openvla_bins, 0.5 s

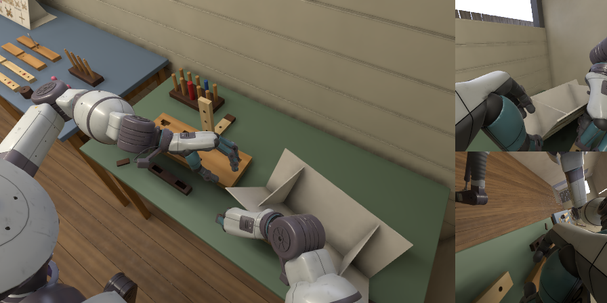R 47 196 745, 12 11 99, -98 -16 13, 26, tips 24 26 133, 25 90 135, 9 55 92. L -12 55 727, 55 69 47, -82 55 14, 44, tips 21 -26 153, 30 -90 154, 6 -90 154. Base. Camera 1637, -3 -59 -81

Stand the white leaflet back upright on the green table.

128 128 128 128 128 128 58 128 127 129 128 128 128 128 128 128 135 148 139 112 135 113 94 128 128 128 128 128 128 128 128 128 128 128 128
